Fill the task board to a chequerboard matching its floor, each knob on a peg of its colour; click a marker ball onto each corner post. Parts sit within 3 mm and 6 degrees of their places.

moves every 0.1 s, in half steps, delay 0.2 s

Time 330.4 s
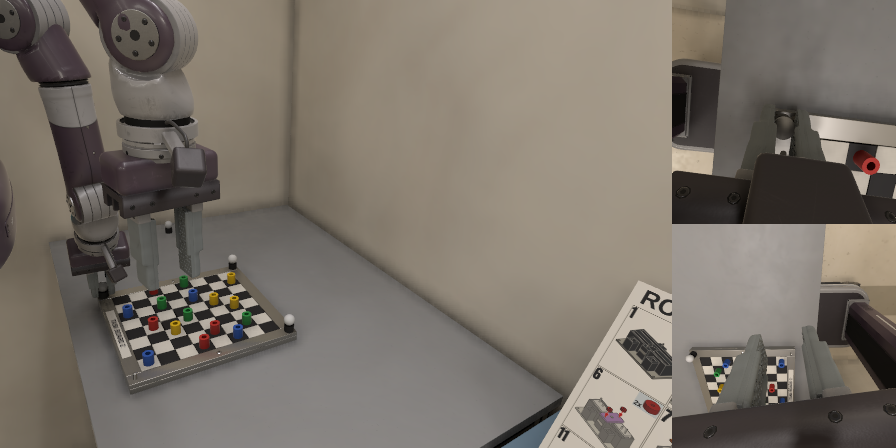C523 R463562359500600500428500431033e419451360 L397625450481593532585500552018e392504433

hold
L496516501
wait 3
L497514502
L497512502
L497510502
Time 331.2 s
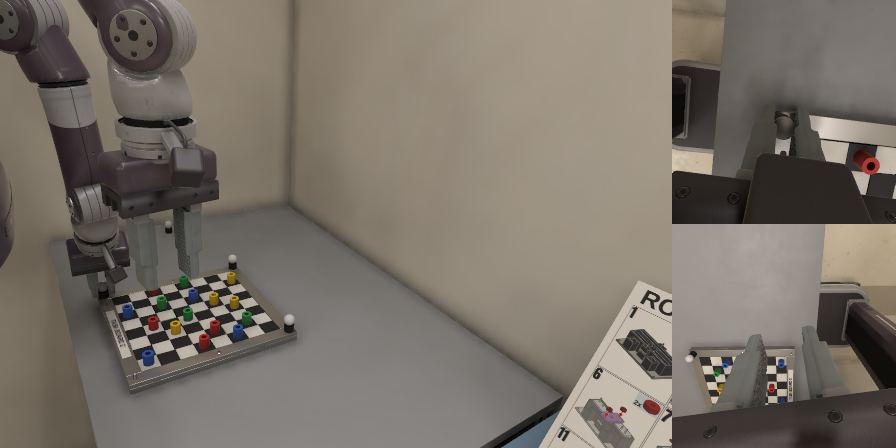C523 R463562359500600500428500431033e418451360 L397625450481592533585499552018e392504433

L498508501
L497506499
L497504499
L497502499
hold
L497500499
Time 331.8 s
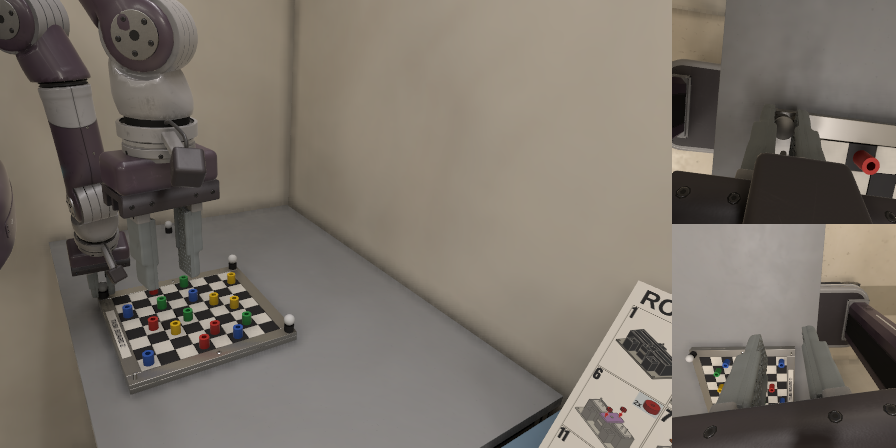C523 R463562359500600500428500431033e418451360 L397625450481593532585499552018e392504433

hold
L497498499
hold
L497496499
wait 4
L497496499
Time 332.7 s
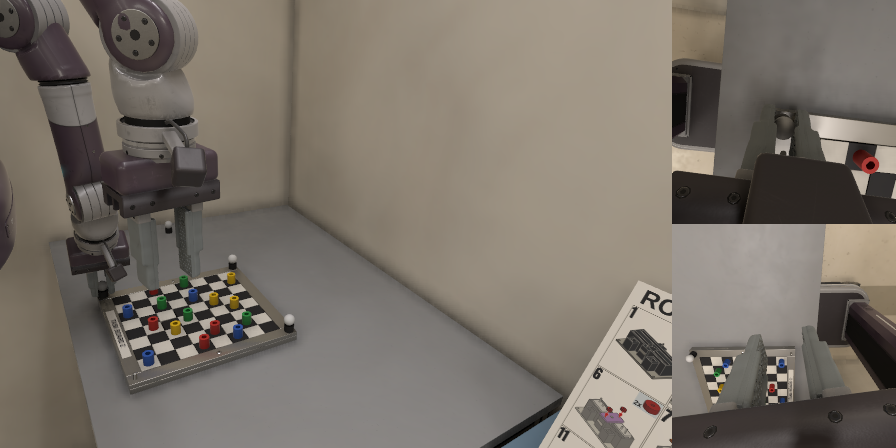C523 R463562359500600500428500431033e418451360 L397624450481593532585500552018e392504433

L497494499
L497492499
L497490499
L497490499
L498490501
L498492501
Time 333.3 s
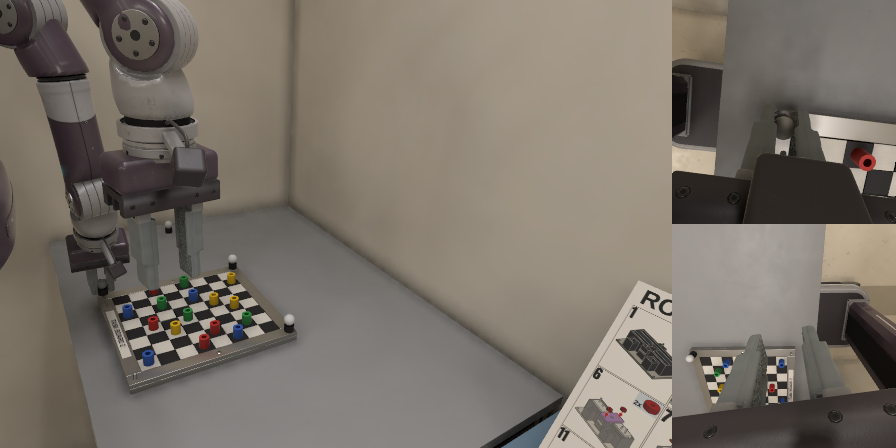C523 R463562359500600500428500431033e418451360 L397623450481593532585500552018e391502433

hold
L498498501
L498498501
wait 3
L498502501
L498504501
